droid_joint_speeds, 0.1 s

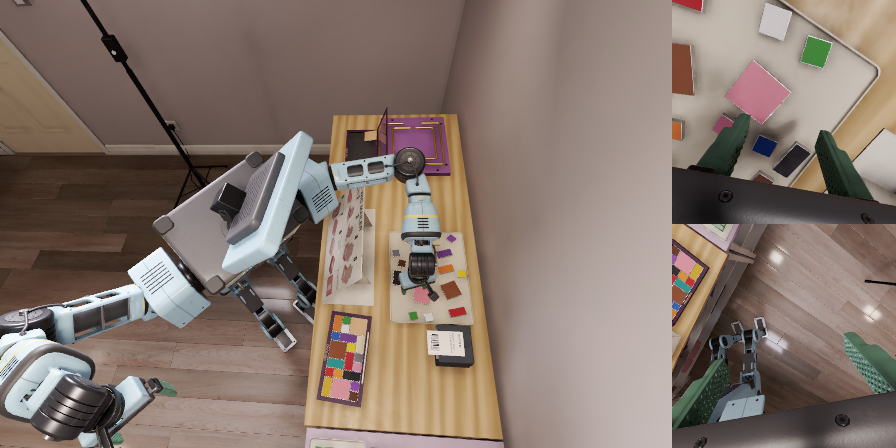R joints 25 134 31 89 137 -111 22, 358 -398 530, 0 0 -100, 0 -100 0, 110. L joints -50 123 59 105 92 -69 16, 485 333 82, 0 0 -100, -50 -87 0, 64. Torso joints 414. Base. Camera 690 -109 1310, -41 30 -86, 69 72 -7

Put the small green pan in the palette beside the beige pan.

[-0.05, -0.05, -0.04, 0.13, -0.02, 0.09, 0.05, 0.00, -0.44, 0.54, 0.03, -0.61, 0.12, 0.34, -0.18, 0.42, 0.036, 0.000, 0.000, 0.00]
